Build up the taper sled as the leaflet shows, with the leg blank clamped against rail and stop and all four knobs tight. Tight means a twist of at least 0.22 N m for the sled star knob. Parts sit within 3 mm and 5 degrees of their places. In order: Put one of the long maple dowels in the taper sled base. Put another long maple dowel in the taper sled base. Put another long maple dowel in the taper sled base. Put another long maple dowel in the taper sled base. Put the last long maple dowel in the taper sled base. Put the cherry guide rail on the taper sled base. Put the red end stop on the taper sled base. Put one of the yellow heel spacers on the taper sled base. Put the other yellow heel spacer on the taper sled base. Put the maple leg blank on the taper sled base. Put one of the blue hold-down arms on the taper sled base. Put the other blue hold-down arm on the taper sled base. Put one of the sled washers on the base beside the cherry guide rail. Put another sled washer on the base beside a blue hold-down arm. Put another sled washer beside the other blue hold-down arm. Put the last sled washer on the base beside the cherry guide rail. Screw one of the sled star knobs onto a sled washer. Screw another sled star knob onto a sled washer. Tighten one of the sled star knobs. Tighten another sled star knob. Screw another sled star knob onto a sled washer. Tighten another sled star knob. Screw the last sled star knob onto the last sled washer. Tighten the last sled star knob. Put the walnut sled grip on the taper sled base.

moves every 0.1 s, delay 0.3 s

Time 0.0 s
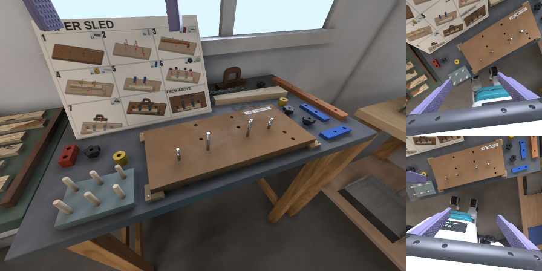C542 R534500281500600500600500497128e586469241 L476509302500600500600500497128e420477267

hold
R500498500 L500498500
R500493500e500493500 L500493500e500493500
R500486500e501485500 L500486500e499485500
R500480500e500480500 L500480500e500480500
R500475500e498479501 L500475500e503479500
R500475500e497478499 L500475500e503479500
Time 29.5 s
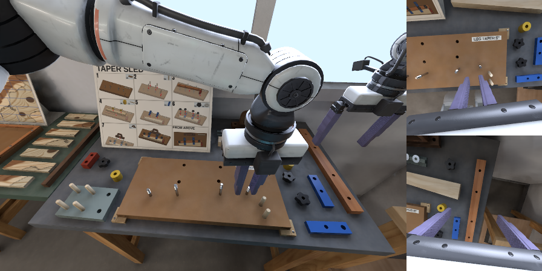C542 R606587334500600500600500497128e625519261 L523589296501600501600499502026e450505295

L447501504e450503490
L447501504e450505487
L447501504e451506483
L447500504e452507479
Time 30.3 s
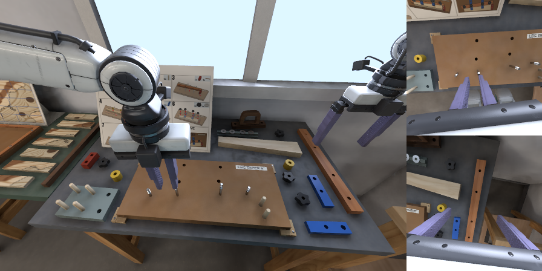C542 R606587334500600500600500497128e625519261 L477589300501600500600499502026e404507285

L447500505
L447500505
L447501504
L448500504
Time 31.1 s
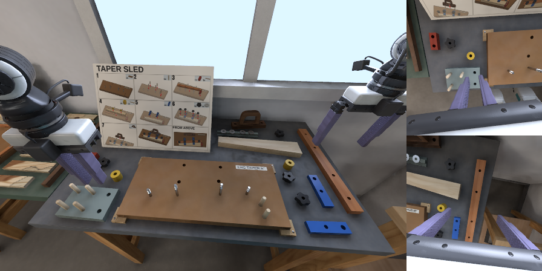C542 R606587334500600500600500497128e625519261 L430589303501600500600499502026e371524256

hold
hold
hold
hold
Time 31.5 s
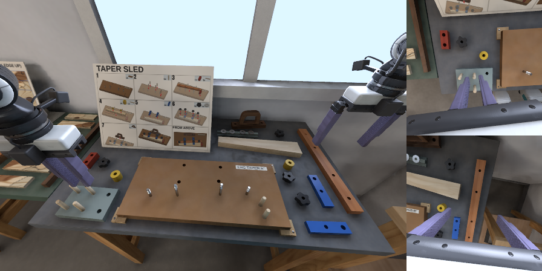C542 R606587334500600500600500497128e625519261 L422594304500600500600500502026e369528251

L500510500
L501519500e500501501
L500522500
L500519500
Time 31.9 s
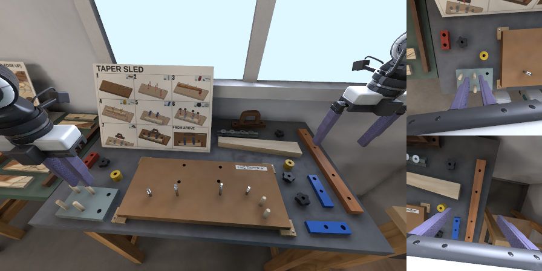C542 R606587334500600500600500497128e625519261 L422594304500600500600500502026e369528251

L500512500
hold
hold
L500500500500500500474
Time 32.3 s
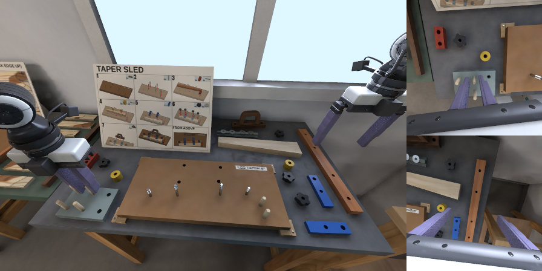C542 R606588334500600500600500497128e625519261 L422603304500600500600500502026e369529252

hold
hold
hold
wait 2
L500499500
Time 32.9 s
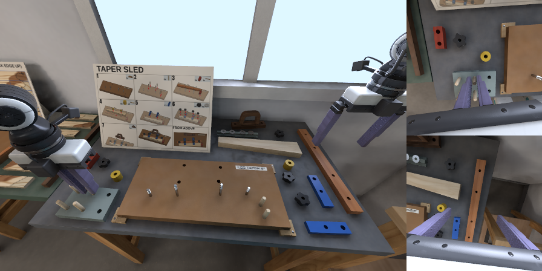C542 R606588334500600500600500497128e625519261 L422604304500600500600500502009e369530252

L500493500
L501487500
L500485500
L500486500
L500491500
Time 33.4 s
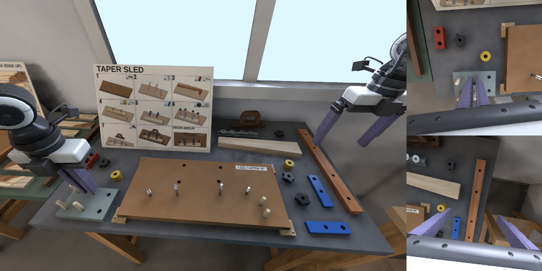C542 R606588334500600500600500497128e625519261 L422602304500600500600500502009e369529252

hold
hold
hold
L518500504
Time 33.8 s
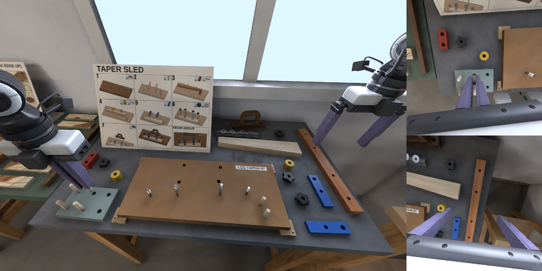C542 R606588334500600500600500497128e625519261 L422597304500600500600500502009e369528251

L537498509e518480532
L548497511e526475540
L551497512e530479541
L552497512e534482540
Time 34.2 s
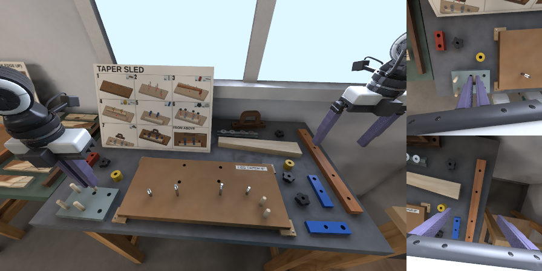C542 R606587334500600500600500497128e626519262 L428597305500600500600500502009e370527254

L553497512e538485538
L554497512e540488535
L553497512e542490532
L552497513e543493528
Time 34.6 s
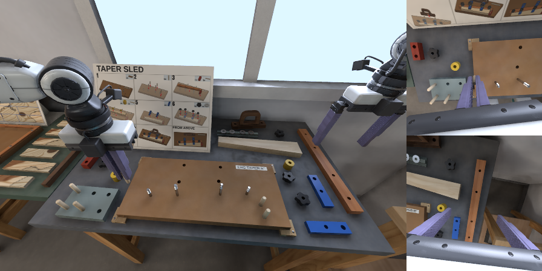C542 R606587334500600500600500497128e625519261 L450595310499600500600501502009e384516273

L552497513e545495525
L553497512e546497522
L553497512e547499518
L552498513e548501515
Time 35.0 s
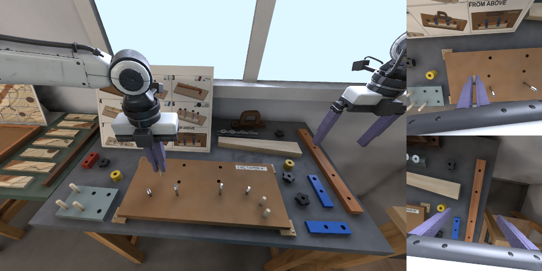C542 R606587334500600500600500497128e625519261 L474594316499600499600501502009e403512288

L552497513e548503512
L551497512e549505509
L547500511e546506505
L533509508
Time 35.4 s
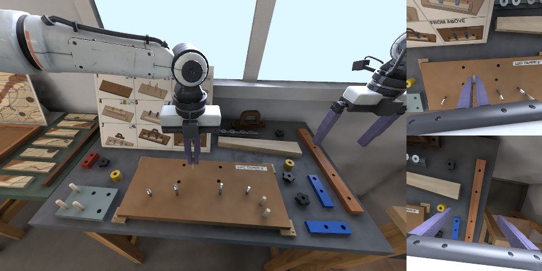C542 R606587334500600500600500497128e625519261 L497593321499600499600501502009e425511296

L517516505
L506512503
hold
R500500500
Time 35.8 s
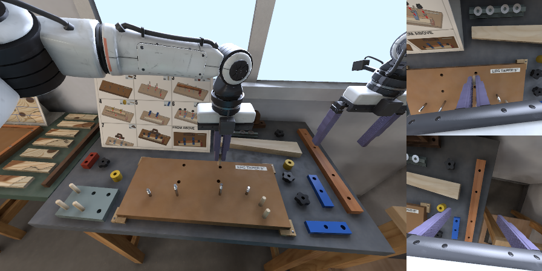C542 R606587334500600500600500497128e625519261 L514595325499600499600501502009e445514299

hold
hold
hold
L500503501
L500507501
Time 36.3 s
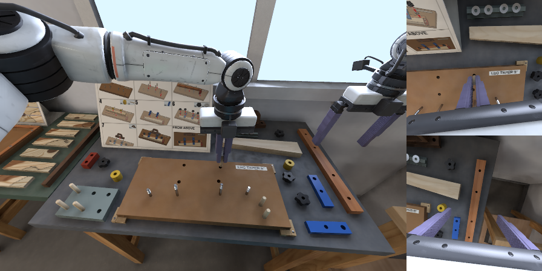C542 R606587334500600500600500497128e625519261 L515597325500600500600500502009e446516300

L500508500
L500508500
L500509500
L500510500
hold
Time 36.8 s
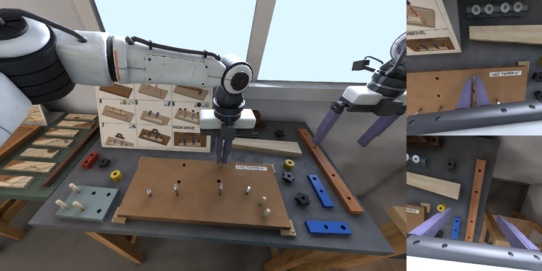C542 R606587334500600500600500497128e625519261 L515599326500600500600500502009e446517300

L499502500
hold
hold
L500501500500500500514
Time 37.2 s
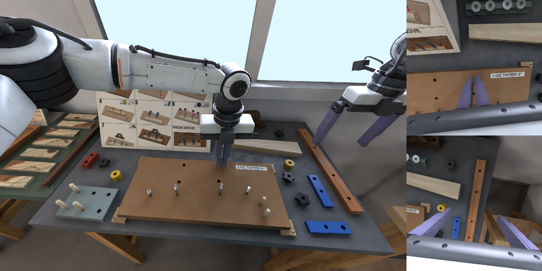C542 R606587334500600500600500497128e625519261 L515602326500600500600500502009e446519301

L500501500500500500509
hold
hold
hold
hold
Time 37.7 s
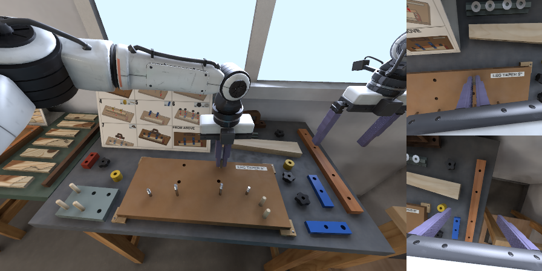C542 R606587334500600500600500497128e625519262 L515602326500600500600500502012e446519301

L500490500
L499471500
L489464497500500500508e488479494
L471473490e470479493
L456486485e455485492
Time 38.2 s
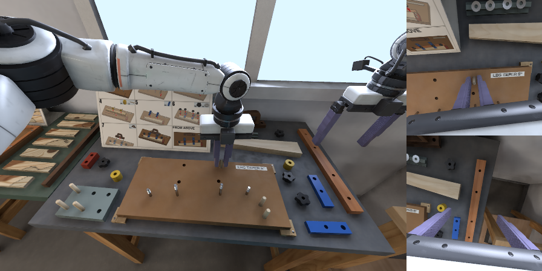C542 R606587334500600500600500497128e625519261 L515601326500600500600500502018e446518301

L449495482e449491490
L448500481e449495488
L448501481e450498485
L447501482e451500481
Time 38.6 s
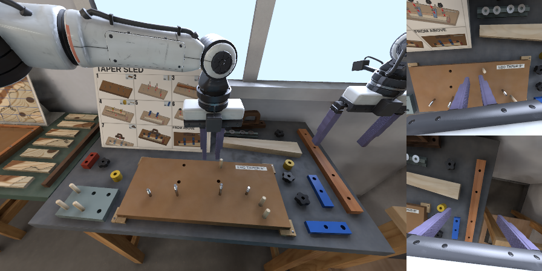C542 R606587334500600500600500497128e625519261 L504589322500600501600500502026e433510297

L447501482e451502477
L447501481e453506474
L447500481e454508470
L447501481e455511466
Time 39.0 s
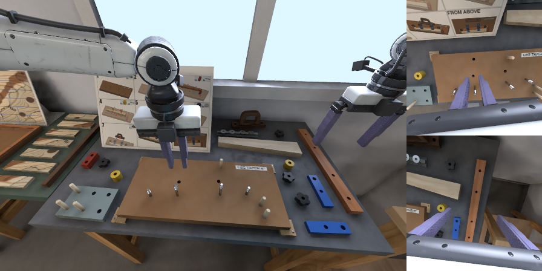C542 R606588334500600500600500497128e625519261 L481589314501600501600499502026e410509290

L447501482e457514462
L447501482
L447500482
L447500482
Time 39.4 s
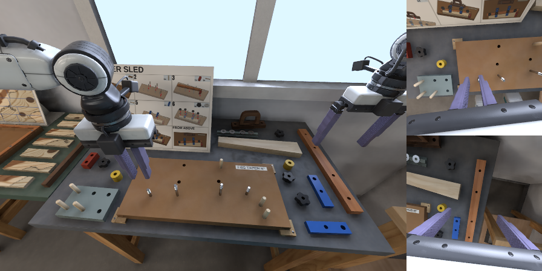C542 R606588334500600500600500497128e625519261 L458589306501600501600499502026e389512276

L447501481
L456506484
L471514490
L485514495
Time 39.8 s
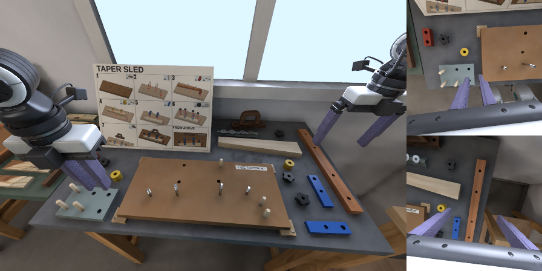C542 R606588334500600500600500497128e625519261 L435589298501600501600499502026e371523256

L494507498
hold
L500500500500500501500
hold
